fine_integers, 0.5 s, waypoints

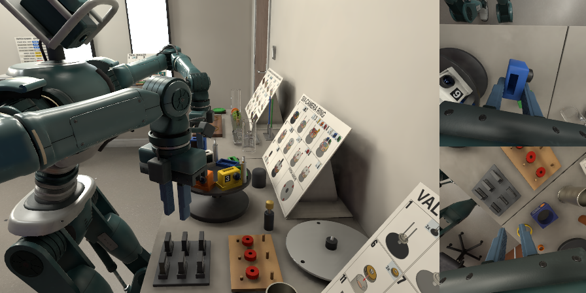R 346 -314 198, 0 0 -100, 87 -50 0, 24. L 369 191 133, 0 0 -100, 22 98 0, 29. Base. Camera 424 -774 505, 1 93 -37, 100 -2 -2
34645,-31428,19811,-27176,-15737,24,2410,36907,19062,13334,3484,31188,-4,2948,0,0,0

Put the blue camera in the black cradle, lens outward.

34652,-31413,19832,-27175,-15733,13,2410,44217,8953,25728,6670,30659,25,1946,-20,-5,1
